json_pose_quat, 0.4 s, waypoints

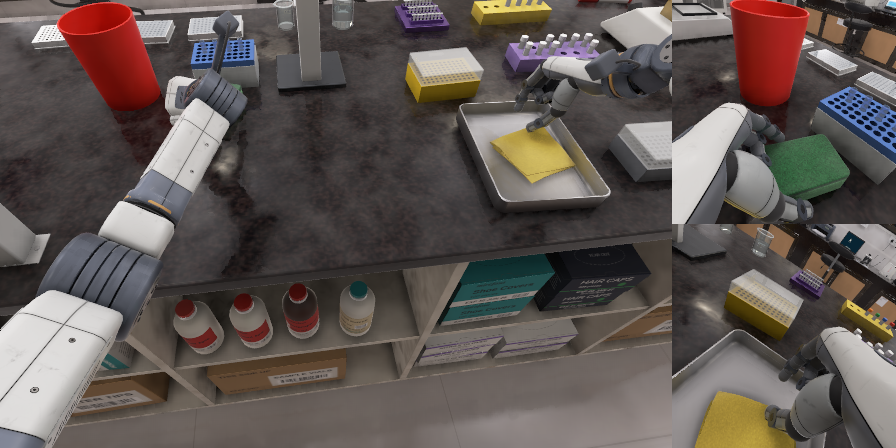R 600 -402 48, 17 23 -96, 97 12 20, 17, tips 14 24 124, 15 68 125, 6 44 74, -10 40 66, -21 40 60. L 722 137 35, 66 -22 -71, -38 -92 -7, 48, tips 15 -4 125, 15 -90 127, 6 -43 73, -10 -40 64, -21 -39 59. Camera 114 -10 441, 60 -8 -80, -13 -99 0
{"right": {"position": [0.600, -0.402, 0.048], "rotation": [0.012, -0.648, -0.748, -0.142], "gripper": 0.017, "thumb": [0.014, 0.024, 0.124], "index": [0.015, 0.068, 0.125], "middle": [0.006, 0.044, 0.074], "ring": [-0.010, 0.040, 0.066], "little": [-0.021, 0.040, 0.060]}, "left": {"position": [0.722, 0.137, 0.035], "rotation": [0.043, 0.906, -0.193, 0.375], "gripper": 0.048, "thumb": [0.015, -0.004, 0.125], "index": [0.015, -0.090, 0.127], "middle": [0.006, -0.043, 0.073], "ring": [-0.010, -0.040, 0.064], "little": [-0.021, -0.039, 0.059]}}

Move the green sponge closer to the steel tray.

{"right": {"position": [0.599, -0.397, 0.093], "rotation": [0.012, -0.648, -0.749, -0.142], "gripper": 0.015, "thumb": [0.015, 0.025, 0.124], "little": [-0.021, 0.040, 0.059]}, "left": {"position": [0.729, 0.134, 0.027], "rotation": [0.043, 0.905, -0.193, 0.376], "gripper": 0.033, "thumb": [0.015, -0.011, 0.124], "index": [0.015, -0.079, 0.126], "middle": [0.006, -0.043, 0.075], "ring": [-0.010, -0.040, 0.066], "little": [-0.021, -0.039, 0.060]}}
